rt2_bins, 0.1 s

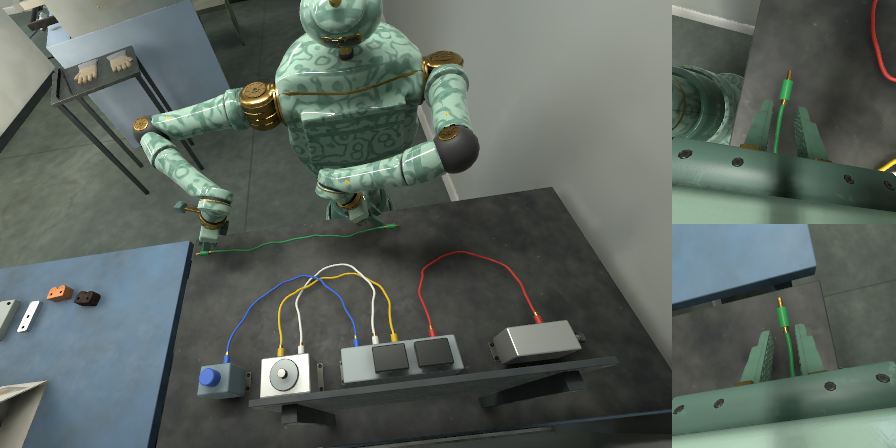R 317 -486 61, 1 -52 -85, -100 0 -1, 26. L 316 33 63, -1 53 -85, 100 1 0, 26. Base. Camera 825 -44 809, -56 -5 -83, 9 99 -12

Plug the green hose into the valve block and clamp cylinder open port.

0 128 128 127 128 128 128 194 128 129 127 128 128 128 194 128 128 128
